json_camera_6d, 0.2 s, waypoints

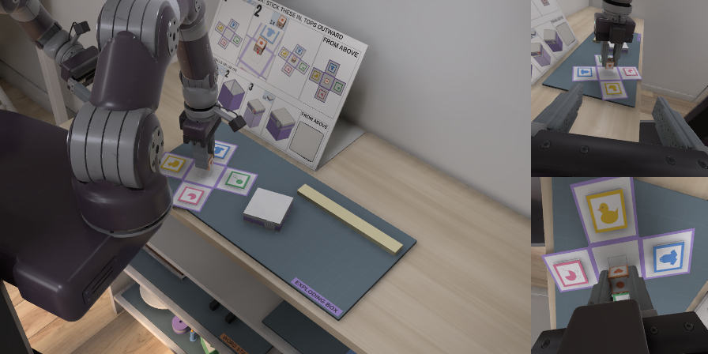R -133 -42 1436, -1 73 69, 32 -65 69, 25. L -333 -184 1455, 75 64 -16, -60 54 -59, 94. Base. Camera 1816, 1 -72 -69
{"right": {"position": [-0.133, -0.042, 1.436], "rotation": [-0.947, -0.230, 0.224, 0.320, -0.647, 0.692], "gripper": 0.025}, "left": {"position": [-0.333, -0.184, 1.455], "rotation": [0.290, -0.540, -0.790, -0.596, 0.544, -0.590], "gripper": 0.094}, "base": [0.000, 0.000, 0.000]}

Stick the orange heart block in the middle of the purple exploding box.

{"right": {"position": [-0.134, -0.032, 1.447], "rotation": [-0.947, -0.233, 0.221, 0.321, -0.651, 0.688], "gripper": 0.000}, "left": {"position": [-0.332, -0.184, 1.455], "rotation": [0.291, -0.539, -0.790, -0.596, 0.544, -0.591], "gripper": 0.094}, "base": [0.000, 0.000, 0.000]}
